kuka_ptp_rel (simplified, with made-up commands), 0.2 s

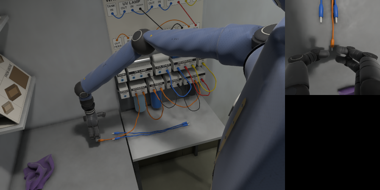R joints 80 23 -124 54 -53 16 8, 923 -290 826, -4 5 -100, -52 85 6, 17, tips 0 -21 159, 15 19 160, -15 19 160. Torso joints 933. Base. Camera 152 473 1883, 38 -70 -61, -91 -41 -9

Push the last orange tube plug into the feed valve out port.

PTP_REL {A1 -0.72, A2 0.17, A3 0.07, A4 -0.04, A5 0.53, A6 -0.43, A7 -0.09}
GRIP(17.6)
